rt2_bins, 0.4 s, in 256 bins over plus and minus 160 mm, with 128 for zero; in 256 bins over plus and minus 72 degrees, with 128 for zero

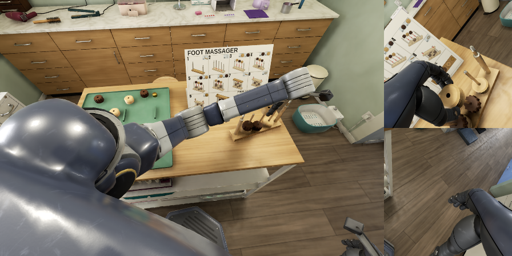R 276 -329 938, -17 12 -98, 80 -56 -21, 96, tips 15 -12 123, 21 106 124, 4 106 125, -13 107 122, -28 104 102. L 617 9 1024, -1 0 -100, -95 -31 1, 41, tips 15 -19 124, 24 -75 125, 6 -75 125, -10 -43 56, -22 -41 51. Base. Head 33 56. Camera 93 39 1497, 47 31 -83, 55 -83 0

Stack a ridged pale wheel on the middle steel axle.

0 128 128 128 128 128 128 0 128 128 128 128 128 128 128 128 128 128 128 128 128 128 128 130 130 92 128 128 128 185 128 128 128 128 128 128 128 128 128 128 128 128 128 128 128 128 128 128 128 128
